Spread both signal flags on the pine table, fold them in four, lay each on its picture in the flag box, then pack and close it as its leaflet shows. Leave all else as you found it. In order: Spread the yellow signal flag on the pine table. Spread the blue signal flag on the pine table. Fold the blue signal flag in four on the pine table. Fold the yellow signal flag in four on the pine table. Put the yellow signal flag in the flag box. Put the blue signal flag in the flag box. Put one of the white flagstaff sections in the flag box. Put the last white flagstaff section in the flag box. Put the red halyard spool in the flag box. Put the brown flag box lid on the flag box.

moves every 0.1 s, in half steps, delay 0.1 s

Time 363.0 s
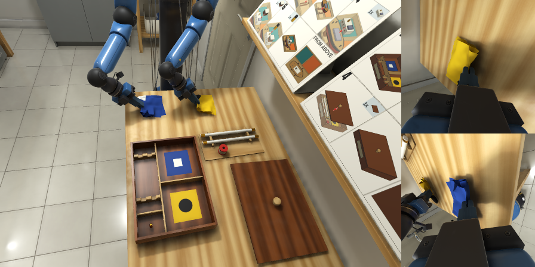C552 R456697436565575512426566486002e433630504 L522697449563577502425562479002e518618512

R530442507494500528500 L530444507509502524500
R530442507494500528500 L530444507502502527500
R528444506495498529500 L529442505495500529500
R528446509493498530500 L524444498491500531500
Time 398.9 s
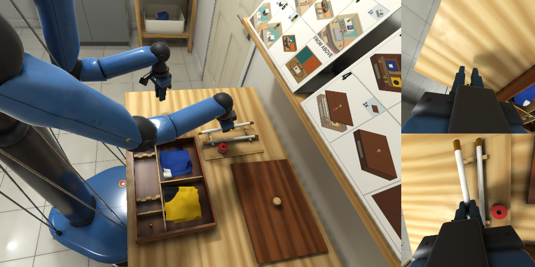C552 R551688403528592528531519407013e472622338 L477683436500600500561500421018e402634410

R419490441496462492500
R420494440494460491500
R419498441493456492500
R419502441493452492500
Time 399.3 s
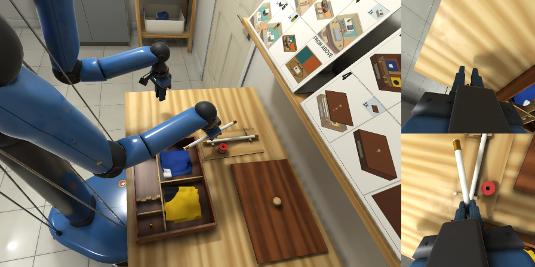C552 R532684388525591533560512421013e454632324 L477683436500600500561500421018e402634410

R419506441494452491500
R418506440494452491500
R418504440493452492500
R419504441493452492500
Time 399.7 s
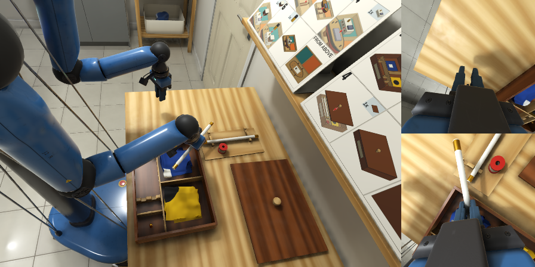C552 R514685375519591537585504448013e438635312 L477683436500600500561500421018e402634410

R419504441494454491500
R419504441494454491500
R418504440493452492500
R419504441493452492500
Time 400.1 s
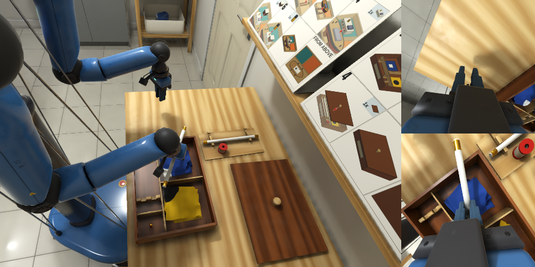C552 R496686362511592538598495481013e421634302 L477683436500600500561500421018e402634410

R422504444494456491500
R428504446494458491500
R447504460495468494500
R467502475497480498500
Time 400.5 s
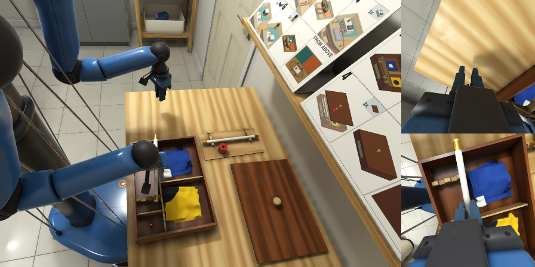C552 R479687350505593537598489514013e405630296 L477683436500600500561500421018e402634410

R484502488498490499500
R497500498
hold
hold
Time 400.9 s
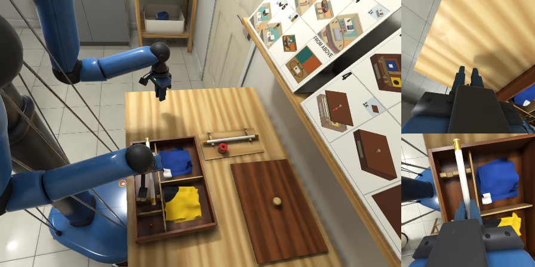C552 R476687347504593536597488521013e400628295 L477683436500600500561500421018e402634410

R500506500
R500514500
R500522500
R500530500
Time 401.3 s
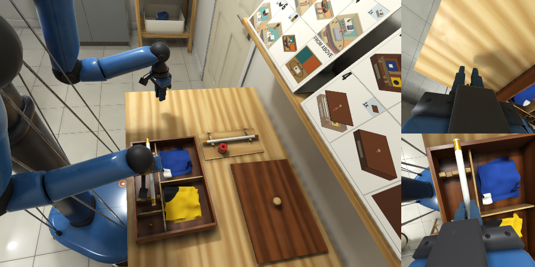C552 R476689347504593536597488521013e401628295 L477683436500600500561500421018e402634410

R501530498
R500526497
R500522500
R499516502
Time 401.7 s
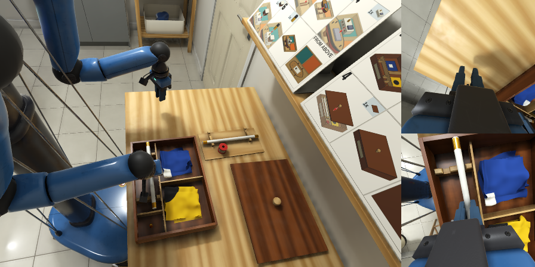C552 R476695347504593536597488521013e401628295 L477683436500600500561500421018e402634410

R500510500
R500506500
hold
hold
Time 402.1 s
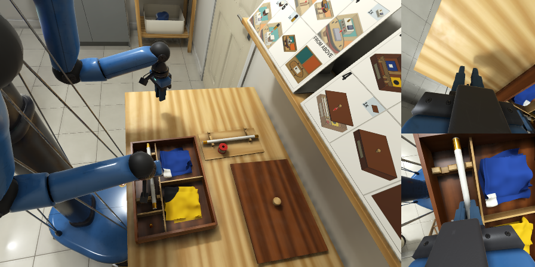C552 R477697347504593535597488521013e402629295 L477683436500600500561500421018e402634410

R498502499
hold
R497502500502500501510
R497502500502500501506
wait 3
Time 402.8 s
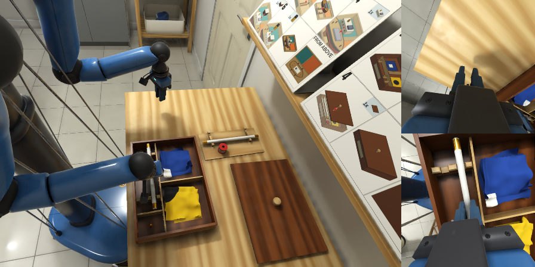C552 R477697347504593536597488521016e402629295 L477683436500600500561500421018e402634410

hold
hold
hold
R500488500
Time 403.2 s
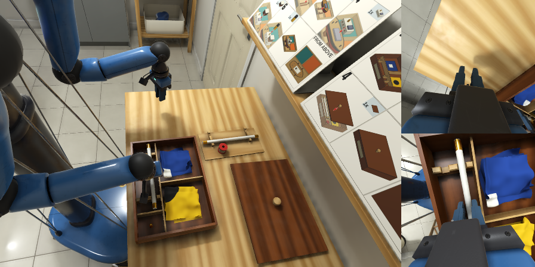C552 R476698347504593536597488521019e402629295 L477683436500600500561500421018e402634410

R502474501
R504458501500502500500
R513446502499504502500
R538452509500512503500
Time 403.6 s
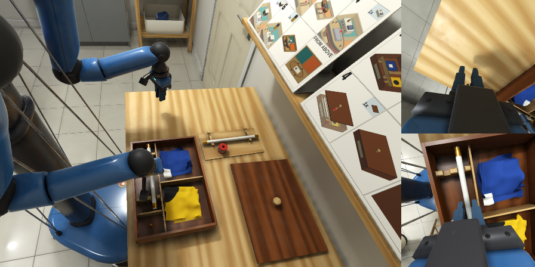C552 R477691347504593536597488520019e401628295 L477683436500600500561500421018e402634410

R562466517501522506500
R586478523500530507500
R601488526500534507500
R603494530500538507500
